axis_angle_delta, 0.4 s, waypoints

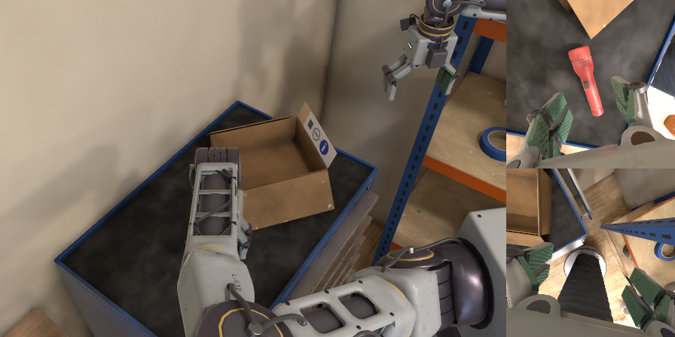R 503 74 284, 0 0 -100, 0 -100 0, 112. L 295 524 105, 0 0 -100, -25 -97 0, 74. Camera -276 562 966, 66 -11 -74, -16 -99 1

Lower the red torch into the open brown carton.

right position: 0.0 0.0 0.0; rotation: 0.69 -0.72 0.07 0.1
left position: 0.0 -0.1 -0.5; gripper: 7.1
